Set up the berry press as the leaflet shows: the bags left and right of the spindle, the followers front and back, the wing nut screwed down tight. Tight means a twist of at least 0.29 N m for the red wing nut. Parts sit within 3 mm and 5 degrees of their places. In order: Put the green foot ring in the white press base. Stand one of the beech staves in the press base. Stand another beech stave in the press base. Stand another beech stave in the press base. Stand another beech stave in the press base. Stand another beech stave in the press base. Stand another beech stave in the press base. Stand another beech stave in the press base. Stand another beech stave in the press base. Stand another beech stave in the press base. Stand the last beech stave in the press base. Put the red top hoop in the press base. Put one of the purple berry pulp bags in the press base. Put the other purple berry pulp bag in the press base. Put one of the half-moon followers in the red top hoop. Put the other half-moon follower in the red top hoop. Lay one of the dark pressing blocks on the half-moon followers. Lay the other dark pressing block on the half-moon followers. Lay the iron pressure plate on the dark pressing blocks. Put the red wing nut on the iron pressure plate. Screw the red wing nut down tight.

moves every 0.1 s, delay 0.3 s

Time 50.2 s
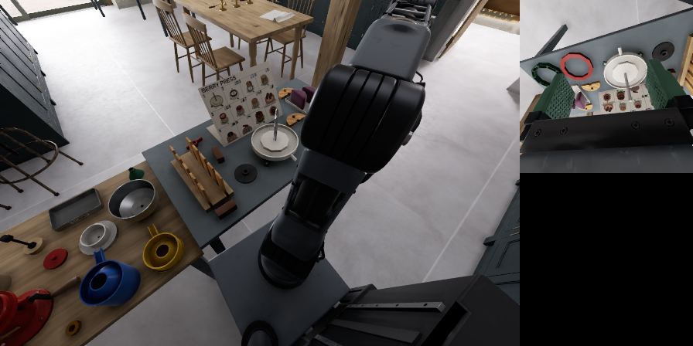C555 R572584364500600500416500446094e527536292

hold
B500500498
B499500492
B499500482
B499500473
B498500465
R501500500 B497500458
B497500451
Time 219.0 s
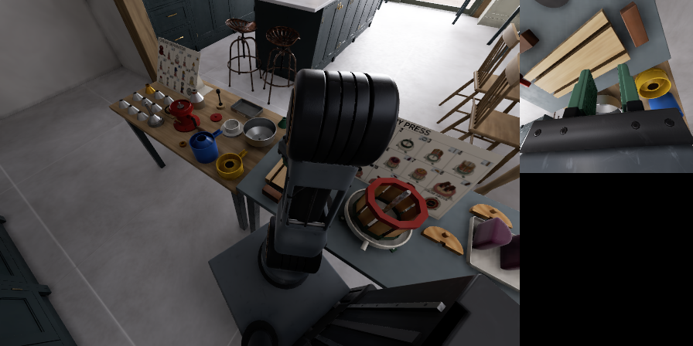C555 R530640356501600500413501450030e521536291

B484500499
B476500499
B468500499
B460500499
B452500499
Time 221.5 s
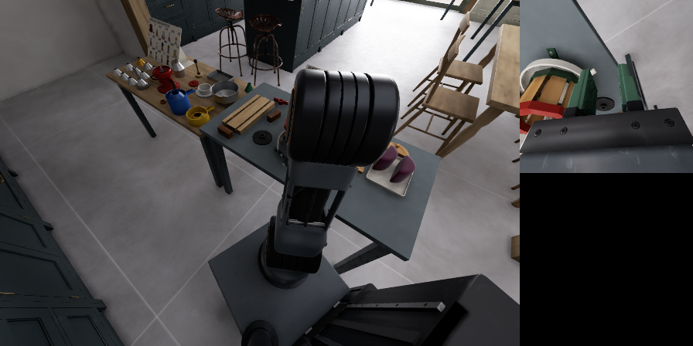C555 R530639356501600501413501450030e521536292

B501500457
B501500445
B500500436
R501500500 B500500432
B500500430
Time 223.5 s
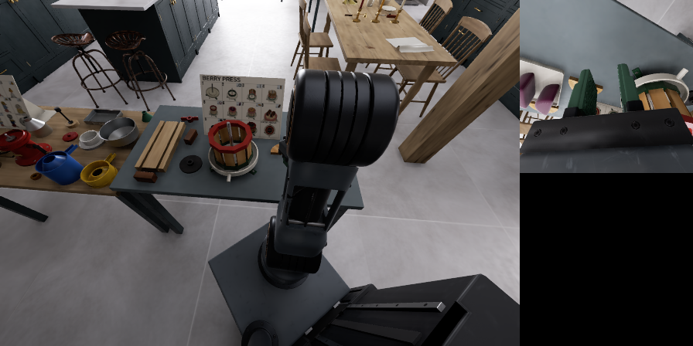C555 R530639356501600500413501450030e521536292

B527498435
B524499442
B520499453
B515499464
B509499477
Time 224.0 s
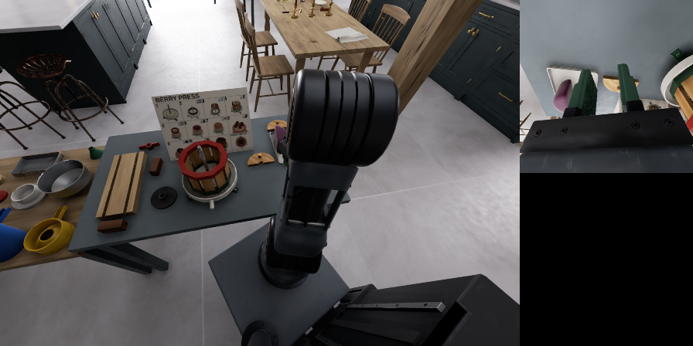C555 R530640356501600500413501450030e521536291

B504500490
R499499499 B510500496
R499500500 B524500494
B538499489
B547499487
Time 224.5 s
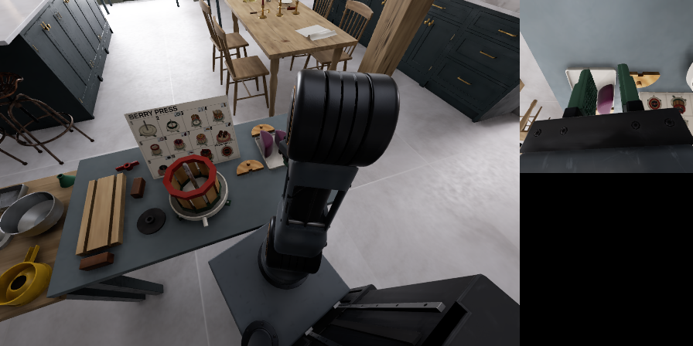C555 R530640356501600500413501450030e521536291

B550499487
B545499489
B535499490
B520500496
hold
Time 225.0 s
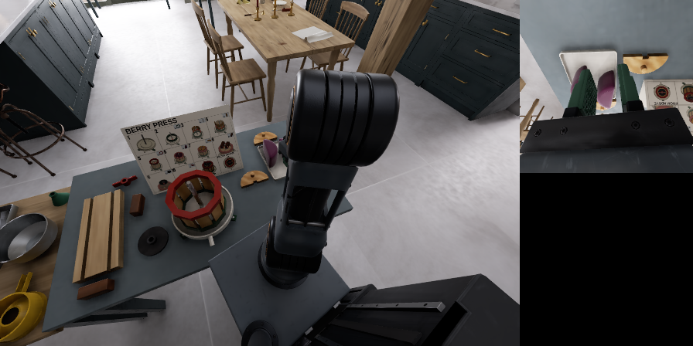C555 R530640356501600500413501450030e521536291

hold
hold
hold
hold
hold
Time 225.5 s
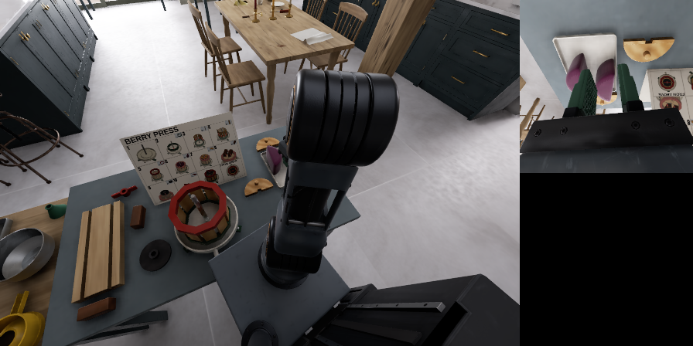C555 R530640357501600500413501450030e521536292

hold
R498506506500502500540 B500500500
R495513514500503500500
R493520523500505500500
R491525528500507500540
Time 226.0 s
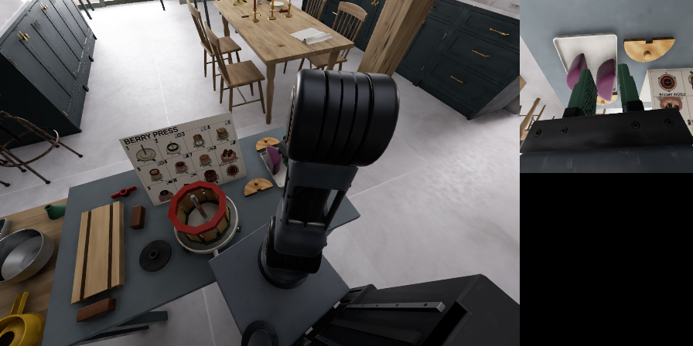C555 R530640356501600500413501450030e521536291

R490529532500508500500
R489532535500508501500
R489531533500508501500
R490528530501507500500
R492521523501506500500
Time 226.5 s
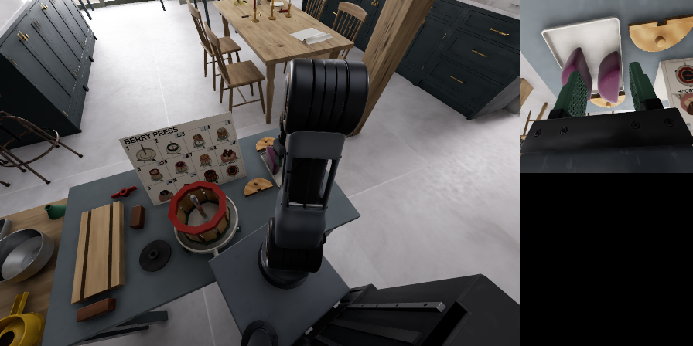C555 R526651369501600500408501460059e521541310

R494515516501504500500
R497509510501502500500
R498505506500501501500
R499502503500501501500
hold
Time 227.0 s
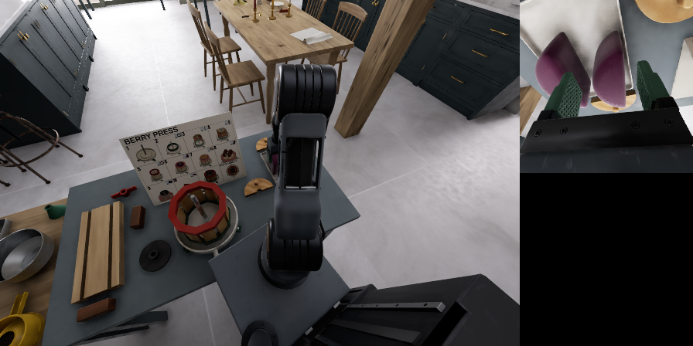C555 R521665383501600500404500471072e520552327

hold
hold
R501502500
R501504501
R501505501
R501504501
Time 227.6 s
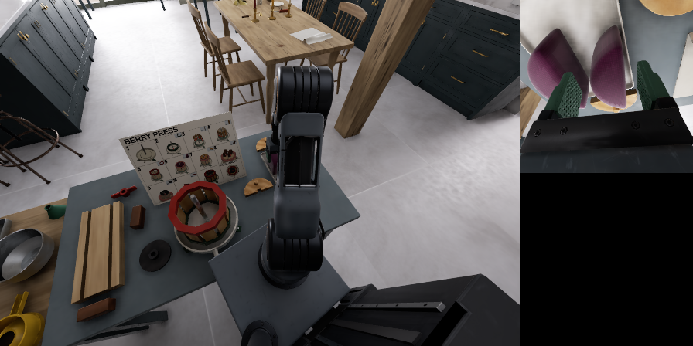C555 R521666385500600500404500473072e520553329

R500504501
R500504501500501499500
R500505501
R500505500
R500505500
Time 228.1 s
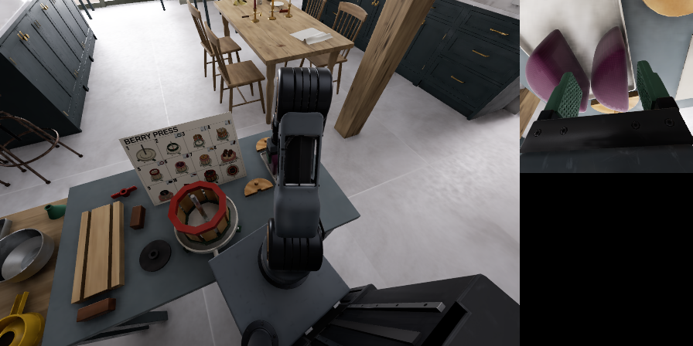C555 R521669385500600500404500473072e520554330

R500504499
R500504500
R500504500
hold
hold
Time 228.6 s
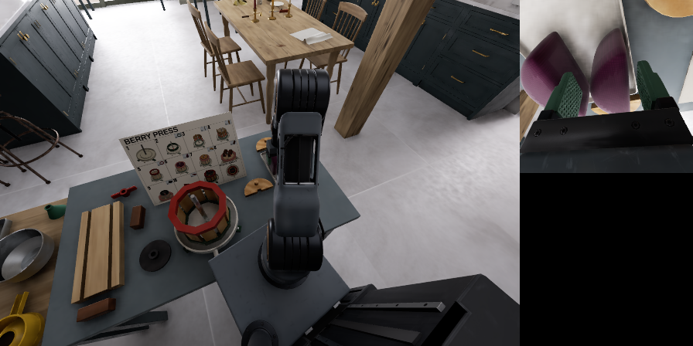C555 R521671386501600500404500474072e520556332

R500500500500500500460
R500500500500500500460
R500500500500500500460
R500500500500500500460
R500500500500500500460
R501500500500500500490
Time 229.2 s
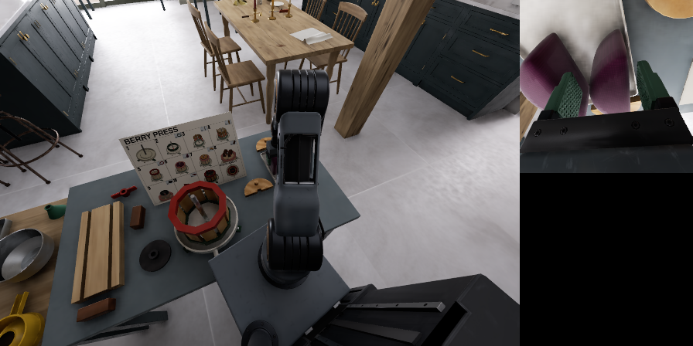C555 R521672386501600500404500474068e520556332

R501500500500500501490
R500500500500500500490
hold
hold
hold
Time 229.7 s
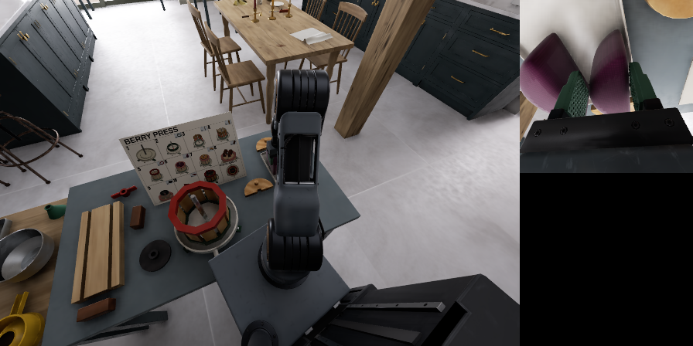C555 R522672386500600500404500473054e520556332

hold
hold
R500490500
R499479499
R496465498
R490457496501499501500
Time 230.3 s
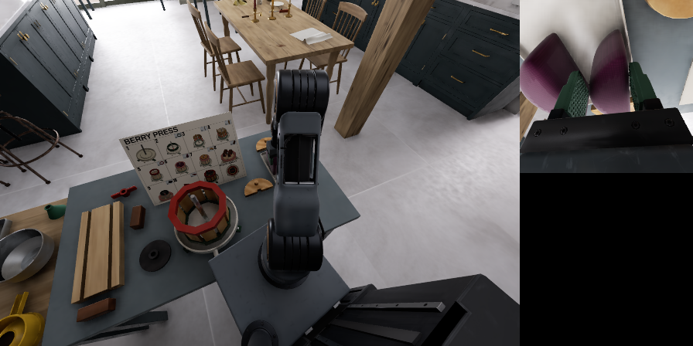C555 R521672386501600500404501473054e520556332

R479456492501498501500
R469459487500498500500
R464462483500498500500
R463465481501498500500
R462469477501498501500
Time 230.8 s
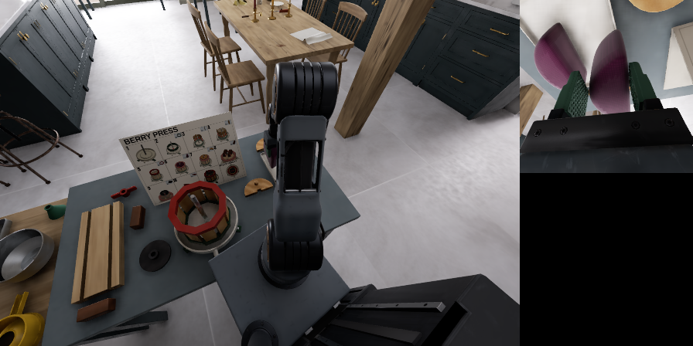C555 R516654383500600500404500472054e518547321

R462471473500498501500
R462474468500498500500
R463478465500498500500
R465480462500498501500
R467480460500498501500
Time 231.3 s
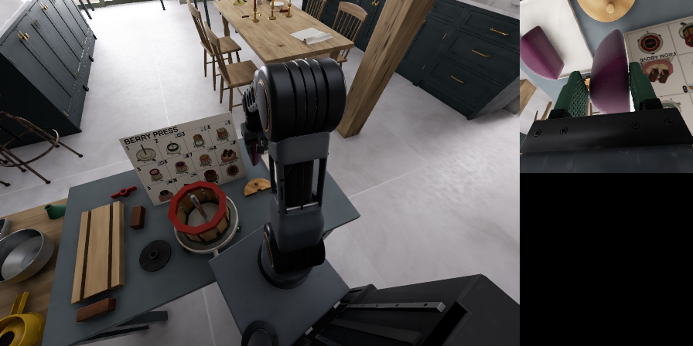C555 R496636372500600500405500468054e513539303

R471482457500498501500
R473485454500498501500
R476491451500498500500
R478496450500498500500
R482498451
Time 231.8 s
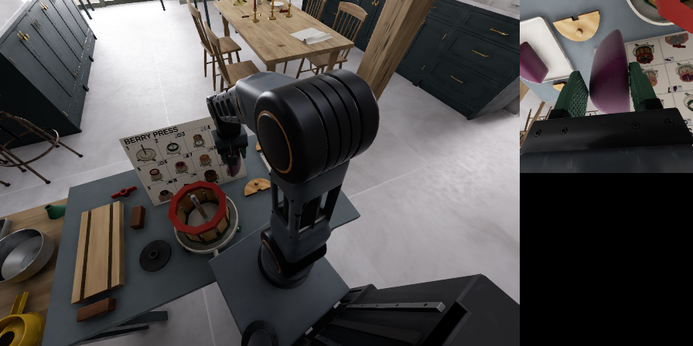C555 R478626351500600500407501464054e515535286

R486499453499499501500
R491499462499498501500
R494499472
R497500483
R499500490
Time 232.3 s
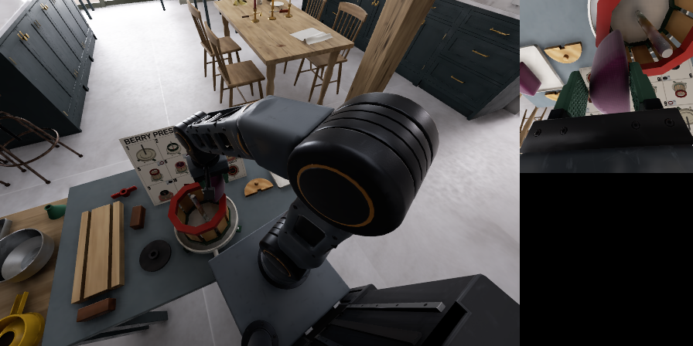C555 R467623324501600500408501461054e524535275

R499499496
hold
hold
hold
R497500498
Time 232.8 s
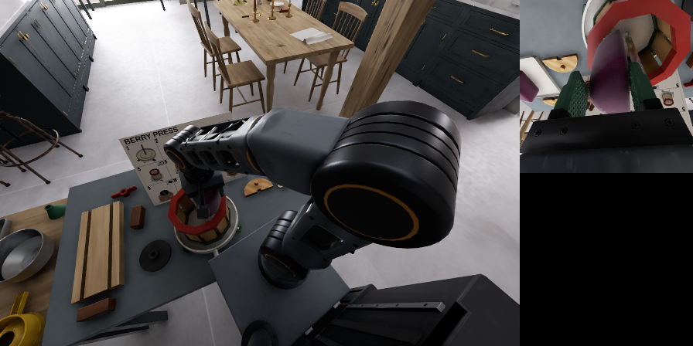C555 R465624315500600500408500460054e527535273

R495501497501500500500
R494503496
R494507497
R497512498
R499515499
R500517500501500501500
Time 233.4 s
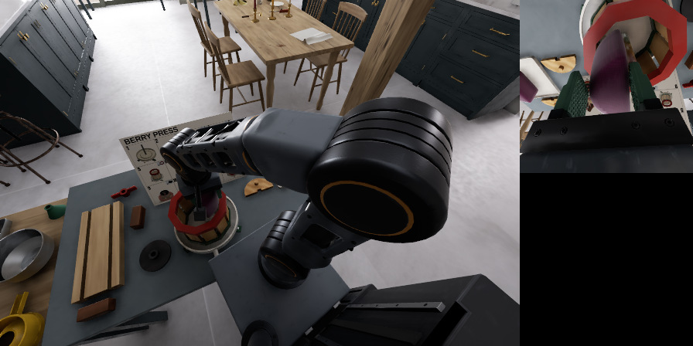C555 R463625314501600500408501460054e526535274

R500518501
R500517501501500500500
R500515501502500500500
R500513501
R501511501
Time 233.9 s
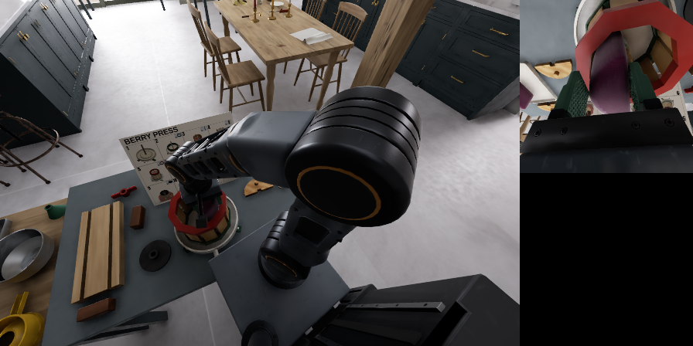C555 R462634313500600500408500460054e521535277

R500509501
R500506500
R500503500
R500501500
hold
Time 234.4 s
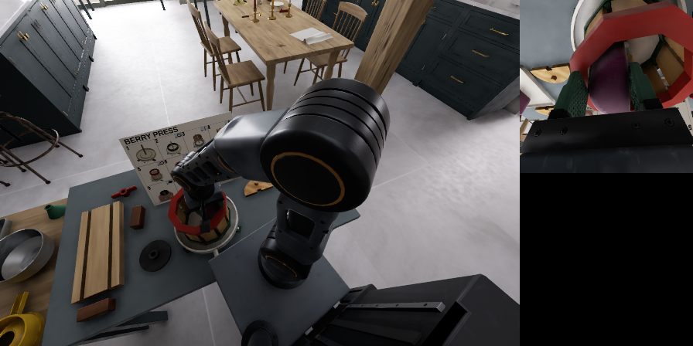C555 R462642314500600502408501460054e516535281

hold
R501499500
hold
R500500500501500500514
R500500500501500500509
hold
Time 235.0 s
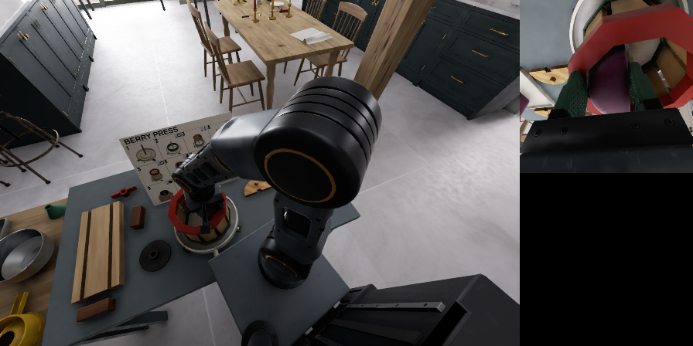C555 R462643314500600502408501460054e515535281

hold
hold
hold
hold
hold
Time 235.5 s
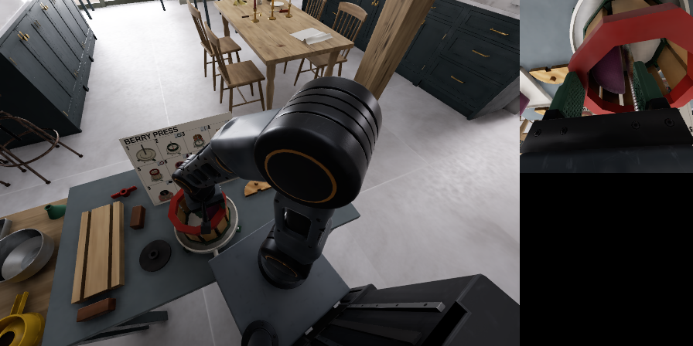C555 R462643314500600503408501460063e515535281

R504500501499500500509
R508500503
R513500506
R515500508499500500500
R515500512
R512501516499500500500
